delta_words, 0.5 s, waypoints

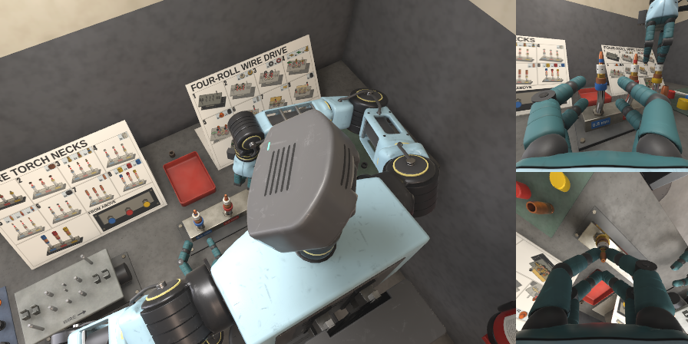R -42 903 500, 0 100 0, -31 0 -95, 3, tips 19 -8 131, 19 12 131, -19 5 130, -19 -6 130. L -173 959 336, -11 -22 97, 99 0 11, 42, tips 19 29 131, 19 -30 132, -19 -29 131, -19 29 131. Base. Camera 1079, -2 86 50, 100 2 0

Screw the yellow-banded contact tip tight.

R right 6 up 1 away 7 cw 31 close 3t500513494i498479489m500484491r500516491 L right 0 close 1t500500500i500500500m500500500r500500500 B500500500
